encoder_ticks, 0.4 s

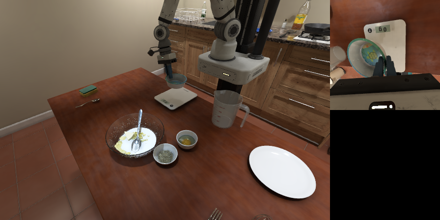R joints 24 27 131 33 31 -52, 422 -89 139, 4 29 -96, -2 -96 -29, 7. Torso joints 530. Camera 964 516 532, -50 -61 -62, -76 65 -3
2317,2350,3544,2425,2404,1456,7,530

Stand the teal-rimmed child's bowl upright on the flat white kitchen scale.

2365,2478,3547,2536,2343,1261,0,530
